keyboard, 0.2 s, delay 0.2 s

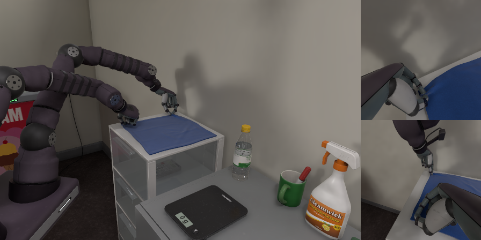R -250 496 1159, -28 87 42, 83 0 55, 0, tips 16 39 136, 18 46 134, 7 35 76, -9 32 66, -22 32 59. L -36 495 1305, 19 94 -29, -83 0 -55, 0, tips 17 -34 137, 16 -50 136, 7 -35 76, -9 -32 66, -22 -33 59. Camera 509, 1 38 93, 100 -2 0

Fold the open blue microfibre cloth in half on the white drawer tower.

R> d2 w2 thumb -3 -26 13 index -4 27 16 middle 0 0 7 ring 0 -1 7 little 0 -1 5 L> a1 r1 s1 thumb 0 -3 -1 index 0 3 -2 middle 0 0 -4 ring 0 -1 -3 little 0 -1 -3
